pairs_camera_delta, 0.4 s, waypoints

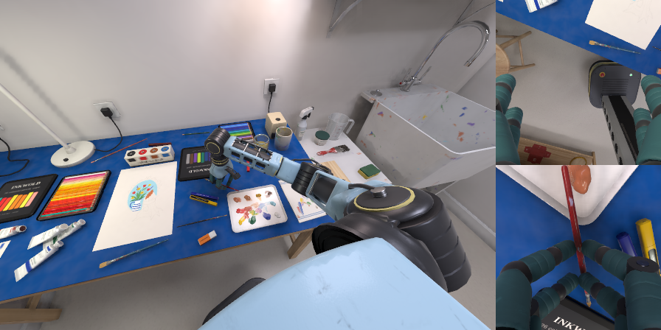R -102 76 687, -4 68 73, -65 54 -53, 3, tips 19 -9 130, 19 10 131, -19 7 130, -19 -7 129. L -503 78 208, 0 66 75, 83 -42 37, 112, tips 19 66 131, 19 -66 131, -19 -66 131, -19 66 131. Base. Head -34 49. Camera 613, 0 -66 -75

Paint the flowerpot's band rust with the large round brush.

R: position x=+4 y=-3 z=+14 rotation rx=+1.4 ry=+3.6 rz=+1.0 grip=-3 thumb thumb_x=+0 thumb_y=+3 thumb_z=-1 index index_x=+0 index_y=-3 index_z=-1 middle middle_x=+0 middle_y=-2 middle_z=-1 ring ring_x=+0 ring_y=+2 ring_z=-1 | L: position x=+0 y=+0 z=+0
